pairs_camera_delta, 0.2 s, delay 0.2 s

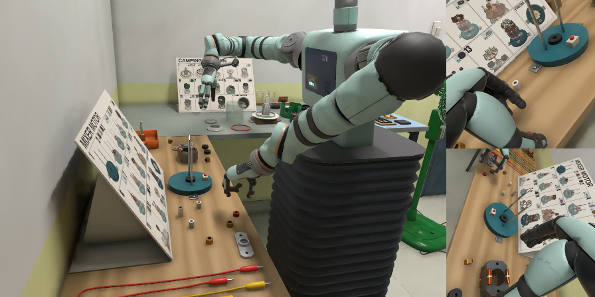R -49 -158 1108, -3 93 36, -28 34 -90, 81, tips 13 -10 103, 18 89 104, 3 90 105. L 37 113 815, 0 78 62, 100 6 -7, 25, tips 13 -12 105, 13 -62 105, 5 -37 63. Base. Camera 452, 4 -93 -36

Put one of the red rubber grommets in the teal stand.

R: position x=-1 y=+0 z=+0 rotation rx=+0.0 ry=+0.0 rz=-0.1 thumb thumb_x=+0 thumb_y=+0 thumb_z=+0 index index_x=+0 index_y=+0 index_z=+0 middle middle_x=+0 middle_y=+0 middle_z=+0 | L: position x=+7 y=+15 z=-18 rotation rx=+3.1 ry=+2.4 rz=+1.0 grip=-8 thumb thumb_x=+0 thumb_y=-5 thumb_z=+0 index index_x=+0 index_y=+4 index_z=-1 middle middle_x=+0 middle_y=+0 middle_z=-1 | base forward=+0 left=+0 turn_left=+0.0
